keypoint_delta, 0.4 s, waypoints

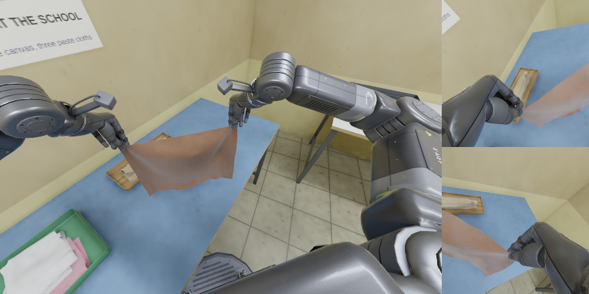R 43 317 404, -14 99 -4, -27 0 96, 0, tips 15 44 125, 22 52 126, 4 49 126, -13 47 122, -28 49 109. L -290 318 314, 13 99 3, 27 0 -96, 0, tips 14 -39 125, 22 -50 125, 3 -47 126, -13 -47 121, -28 -49 109. Base. Camera 674, 0 72 69, 100 0 0

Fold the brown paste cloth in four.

R503503485501500497499500505t501518493i498488496m501495498r500500500l500500500 L501506482502499495499500504t502483494i498510496m501503498r500499500l500500500 B500500500
